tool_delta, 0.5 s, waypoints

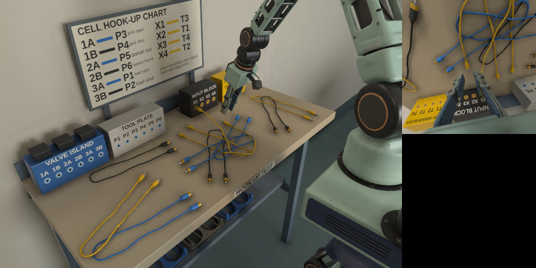R 79 537 984, -25 94 23, -68 0 -73, 28. Base. Camera 620, -2 55 83, 100 4 0

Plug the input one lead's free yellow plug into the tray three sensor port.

R504500509500501500500 B500500500
